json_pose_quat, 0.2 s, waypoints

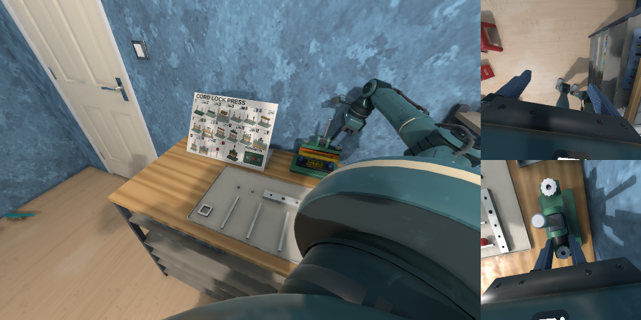R 287 -736 988, 26 13 -96, 44 -90 0, 30. L 365 301 1076, 17 3 -98, 17 -99 0, 110. Base. Head -42 38. Camera 93 -58 1358, 58 -53 -62, -67 -74 0
{"right": {"position": [0.287, -0.736, 0.988], "rotation": [0.032, -0.964, -0.223, -0.145], "gripper": 0.030}, "left": {"position": [0.365, 0.301, 1.076], "rotation": [0.008, -0.993, -0.085, -0.086], "gripper": 0.110}, "base": [0.000, 0.000, 0.000], "head": [-0.734, 0.666]}

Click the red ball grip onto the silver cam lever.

{"right": {"position": [0.286, -0.736, 0.990]}, "head": [-0.732, 0.666]}
